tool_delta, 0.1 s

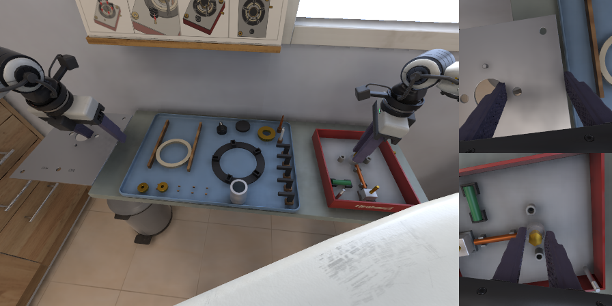R 375 464 361, 0 100 0, 38 0 92, 27. L -351 427 394, 3 95 31, 99 0 -10, 81. Base. Head -20 52. Camera 516, 0 79 62, 100 0 0

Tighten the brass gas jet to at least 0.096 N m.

R500500500500500480500 L500500498501500500490 B500500500 E500500
